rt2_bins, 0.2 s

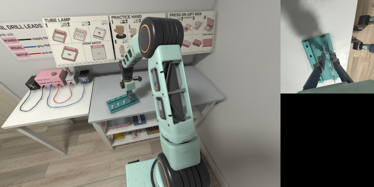R 537 107 60, 0 0 -100, -95 -32 0, 17. Camera -1 121 662, 68 -12 -72, -18 -98 0

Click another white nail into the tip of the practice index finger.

0 128 128 128 128 128 128 255
